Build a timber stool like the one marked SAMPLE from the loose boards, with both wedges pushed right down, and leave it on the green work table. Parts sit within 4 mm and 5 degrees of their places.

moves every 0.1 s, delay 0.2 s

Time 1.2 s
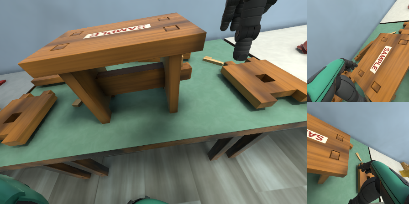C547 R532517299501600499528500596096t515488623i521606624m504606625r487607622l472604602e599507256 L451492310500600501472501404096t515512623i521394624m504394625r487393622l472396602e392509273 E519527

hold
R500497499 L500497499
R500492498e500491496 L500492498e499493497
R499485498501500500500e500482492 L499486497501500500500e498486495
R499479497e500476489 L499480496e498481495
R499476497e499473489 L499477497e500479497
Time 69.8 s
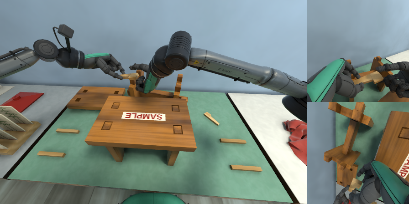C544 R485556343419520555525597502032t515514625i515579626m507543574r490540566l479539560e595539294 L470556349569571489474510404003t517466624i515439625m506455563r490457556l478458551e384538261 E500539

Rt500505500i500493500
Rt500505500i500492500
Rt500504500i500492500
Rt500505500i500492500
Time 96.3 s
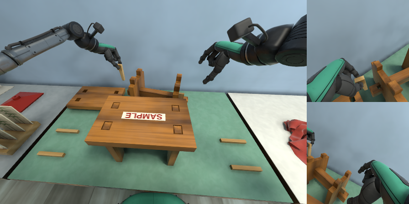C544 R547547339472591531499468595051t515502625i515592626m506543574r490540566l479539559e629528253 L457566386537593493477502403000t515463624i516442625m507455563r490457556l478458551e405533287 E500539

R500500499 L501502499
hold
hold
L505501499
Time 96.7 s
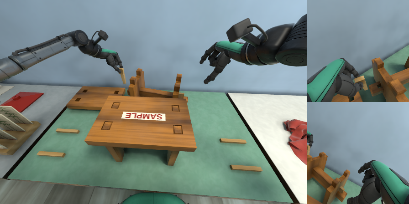C544 R547547340473591531500468595051t515502625i515592626m506543574r490540566l479539559e629528253 L457570386537593494479502402000t515463624i516442625m507455563r490457556l478458551e405534286 E500539

L511503498499500500500
L519506495
L525507494499499499500
L525509494
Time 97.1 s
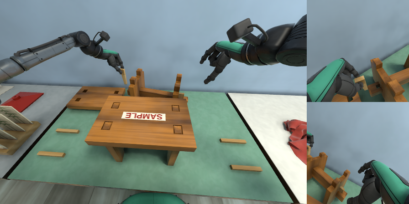C544 R547547339473591531500468595051t515502625i515592626m506543574r490540566l479539559e630528253 L460571386537593493479501402000t515463624i516442625m507455563r490457556l478458551e406534287 E500539

L520510495499500499500
L514509496e503500502
L508508498
L503508499
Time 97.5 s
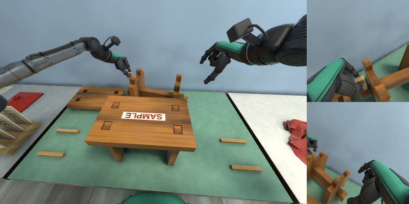C544 R547547339473591531500468595051t515502625i515592626m506543574r490540566l479539559e629528253 L470576383538592492480500402000t515463624i516442625m507455563r490457556l478458551e408535288 E500539

L501508499
L501507499
L500507500
L500506500
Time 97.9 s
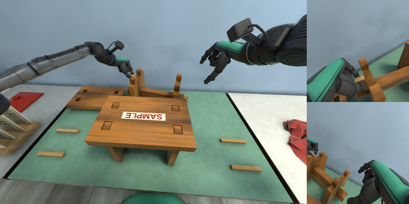C544 R547547339473591531500468595051t515502625i515592626m506543574r490540566l479539559e629528253 L472579383539592492480500402000t515463624i516442625m507455563r490457556l478458551e408536288 E500539

L500503500
hold
hold
L500502499
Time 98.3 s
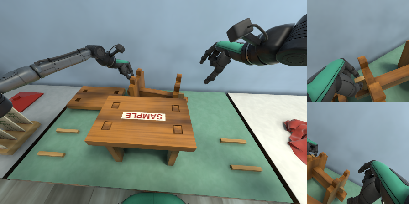C544 R547547339473591531500468595051t515502625i515592626m506543574r490540566l479539559e629528252 L472581383539592492480500402000t515463624i516442625m507455563r490457556l478458551e408537288 E500539

L501506499t505473488
L501511499
L502514499
L501517499
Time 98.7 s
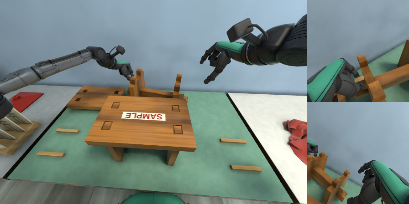C544 R547547339473591531500468595051t515502625i515592626m506543574r490540566l479539559e629528253 L472584383539592492480500402000t515463624i516442625m507455563r490457556l478458551e408539288 E500539

L501519499
L500518500
L500517499
L501513499501500500500
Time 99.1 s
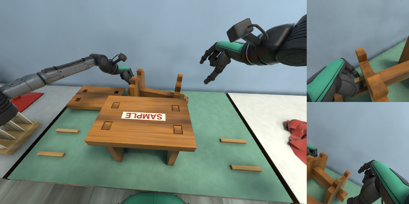C544 R547547339473591531500468595051t515502625i515592626m506543574r490540566l479539559e629528253 L473592383539592492480500402000t515463624i516442625m507455563r490457556l478458551e409542288 E500539

L501511499e501501500
L500509500
L500510499
L500511499
